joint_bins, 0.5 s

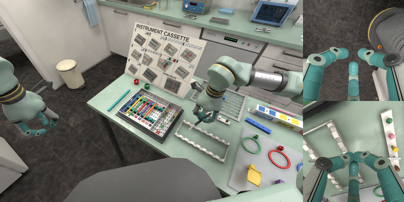R joints 73 62 -79 125 -135 111 -57, 393 -297 67, 0 0 -100, -14 -99 0, 4, tips 0 -7 147, 7 3 147, -14 8 147. L joints 101 59 -99 120 -118 106 -66, 419 290 144, 0 0 -100, -4 -100 0, 20, tips 0 18 146, 16 -9 147, -15 -9 147. Torso joints 413. Base. Head -11 49. Camera 102 -16 561, 65 -13 -75, -20 -98 0

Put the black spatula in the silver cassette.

136 95 121 115 124 132 121 0 128 128 128 128 128 128 128 128 128 128 128 128 128 128 128 128 37 128 128 128 128 128 128 128 128 128 128 128 128 128 128 128
